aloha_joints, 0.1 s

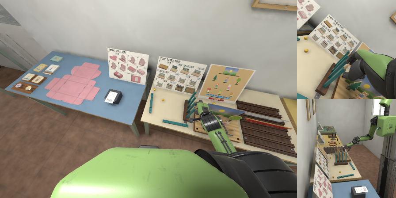R joints -23 35 124 -56 38, 405 -318 1010, 19 -12 -97, 95 -21 21, 38, tips 15 43 123, 21 93 126, 4 98 125, -9 33 67. Torso joints 901. Base. Camera 117 2 1640, 51 2 -86, 3 -100 0
[-0.398, 0.608, 2.159, -0.983, 0.670, 0.39, 0.015, 0.043, 0.123, 0.021, 0.093, 0.126, 0.004, 0.098, 0.125, -0.009, 0.033, 0.067, 0.901, 0.000, 0.000, 0.000]

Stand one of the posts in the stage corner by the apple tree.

[-0.398, 0.613, 2.172, -0.995, 0.674, 0.40, 0.016, 0.043, 0.123, 0.021, 0.093, 0.126, 0.004, 0.099, 0.125, -0.009, 0.033, 0.067, 0.874, 0.000, 0.000, 0.000]
